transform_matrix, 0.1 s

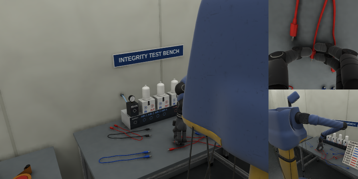R 508 -167 3, 6 12 -99, -90 45 0, 4, tips 0 -15 158, 15 11 159, -15 13 160. Base. Camera -361 719 799, 79 -52 -32, -57 -82 -6
matrix: -0.442 -0.895 0.057 0.508 -0.887 0.446 0.124 -0.167 -0.136 0.005 -0.991 0.003; gripper: 0.004; thumb: 0.000 -0.015 0.158; index: 0.015 0.011 0.159; middle: -0.015 0.013 0.160
base: 0.000 0.000 0.000

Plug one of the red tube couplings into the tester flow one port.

matrix: -0.403 -0.914 0.050 0.500 -0.905 0.406 0.128 -0.160 -0.137 0.006 -0.991 0.029; gripper: 0.000; thumb: 0.000 0.003 0.146; index: 0.015 -0.002 0.152; middle: -0.015 -0.002 0.151
